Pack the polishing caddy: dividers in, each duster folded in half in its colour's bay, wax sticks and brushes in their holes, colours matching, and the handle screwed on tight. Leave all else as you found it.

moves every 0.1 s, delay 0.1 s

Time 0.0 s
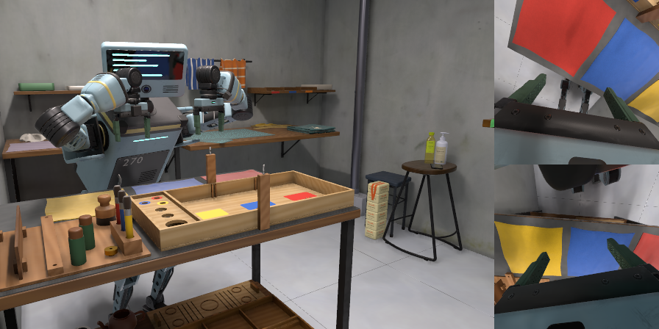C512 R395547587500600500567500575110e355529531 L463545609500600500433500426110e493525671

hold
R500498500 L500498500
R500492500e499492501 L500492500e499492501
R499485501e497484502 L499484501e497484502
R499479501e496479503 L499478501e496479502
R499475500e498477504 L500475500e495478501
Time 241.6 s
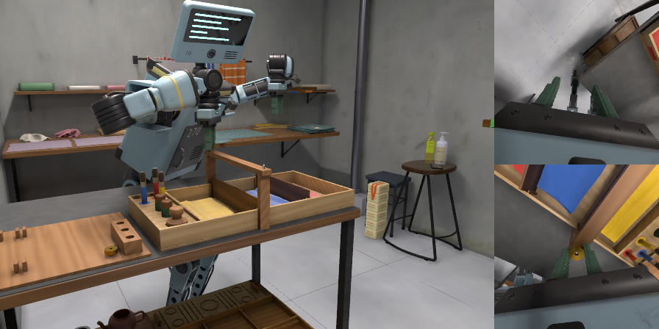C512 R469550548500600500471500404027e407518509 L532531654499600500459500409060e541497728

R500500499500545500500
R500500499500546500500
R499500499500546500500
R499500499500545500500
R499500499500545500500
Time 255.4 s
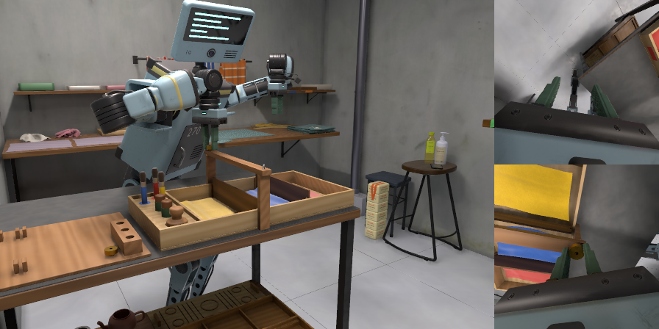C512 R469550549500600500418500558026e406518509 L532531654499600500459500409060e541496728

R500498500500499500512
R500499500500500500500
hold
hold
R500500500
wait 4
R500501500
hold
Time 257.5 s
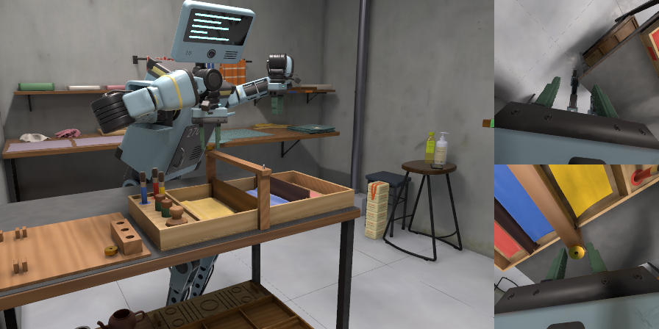C512 R469550548500600500405500468038e406518509 L532531654499600500459500409060e541497728

R500500500500448500500
R500500501500448500500
R500500500500448499500
R500500500500449499500e498499500
R500500500500449500500e500498500
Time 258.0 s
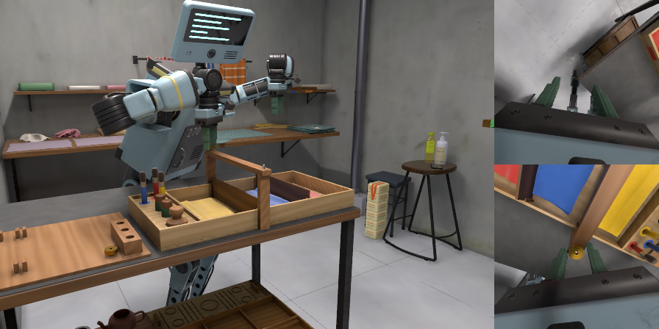C512 R469550548501600500475500403038e407519509 L532531654499600500459500409060e541497728

R500500500499448500500e501500500
R500500500499448500500e500501500
R500501500500448500500e500501500
R501501500500448500500
R500500500500449500500
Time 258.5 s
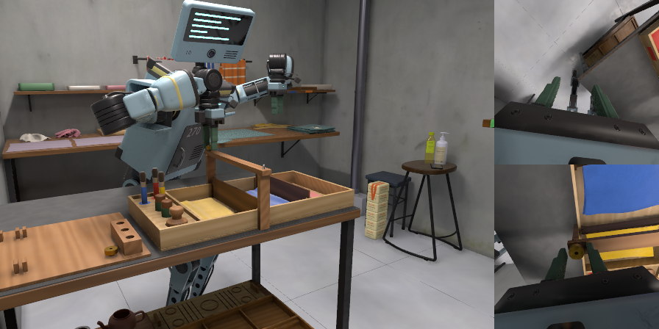C512 R469551548500600500567500425038e407519509 L532532654499600500459500409060e541496728

R500499500500448500500
R500500500500448500500
R500500501500448500500
R500500500500448500500e499499500
R500500500500449500500
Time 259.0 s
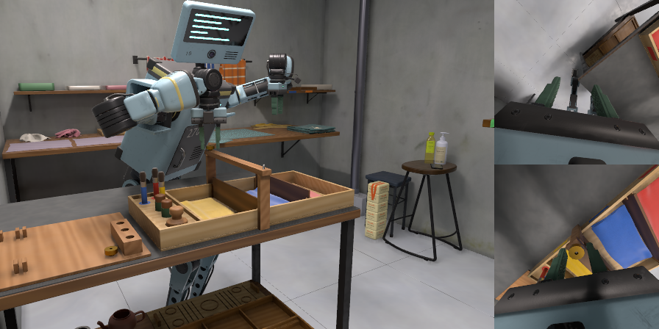C512 R469550549501600500599499515038e407520509 L532531654499600500459500409060e541497728

R500500500500449500500
R500500500499448500500
R500500500499448500500
R500500500500448500500
R500500500500449500500e500499500
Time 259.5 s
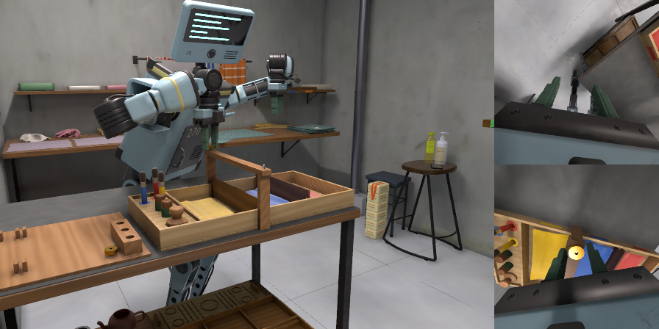C512 R469550549500600500543500590038e408521509 L532531654499600500459500409060e541497728

R500500500500452500500e500498500
R500499500500456500500
R500499499500464500500
R500501500499474500500
R500501500499486500500
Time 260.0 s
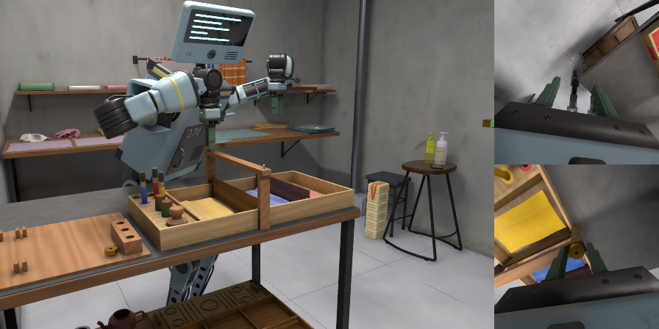C512 R469550549500600500465500594038e408521509 L532531654500600500459500409060e541497728

hold
hold
R500500500500501500496
R500501500
R500501500500500500496
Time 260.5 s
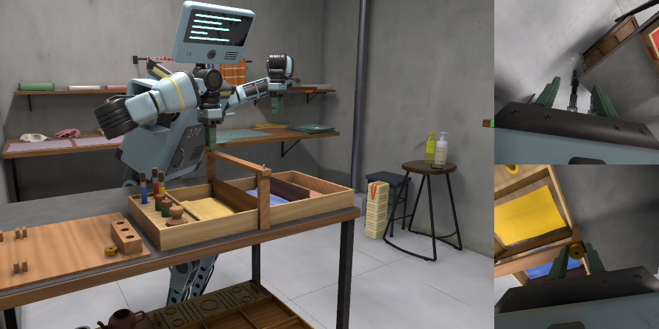C512 R469550549500600500458500591034e408521509 L532531654499600500459500409060e541497728

hold
R500500500500500500496
hold
R500500500500500500496
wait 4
R500500500500508500500
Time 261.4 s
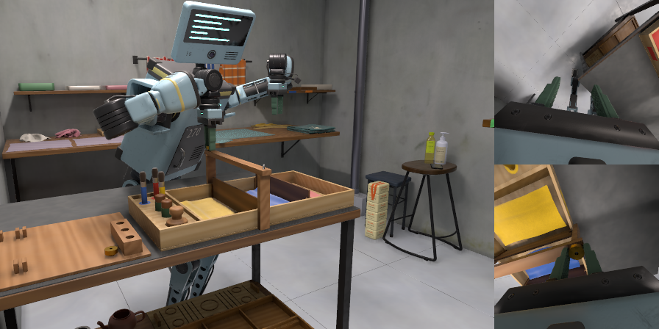C512 R469551549500600500458500591027e408521509 L532531654499600500459500409060e541497728

R500500500500517500500
R500500500500525500500
R500500500500532500500
R500500500501537500500
R500500500501540500500e497496500
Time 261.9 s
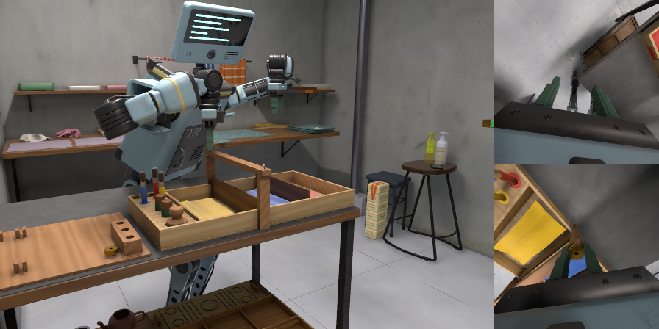C512 R469551549500600500500500600027e408522509 L532531654499600500459500409060e541497728

R500500500500541500500
R500500499500540500500
R500500500500538500500
R500500500500535500500
R499500500500528500500
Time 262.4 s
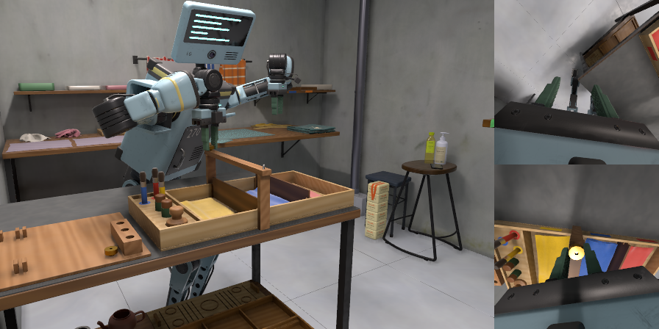C512 R469551549500600500568500573027e407521509 L532531654500600500459500409060e541497728

R499500500500520500500
R499500500500511500500
hold
hold
R499500500500508500500
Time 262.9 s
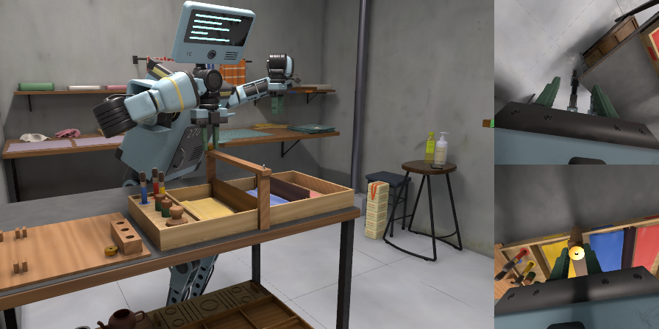C512 R469551549500600500584500554027e407521509 L532531654499600500459500409060e541497728

R499500500500517500500
R499500500500525500500
R500500500500531500500
R500500500500536500500e498496500
R500500500501540500500
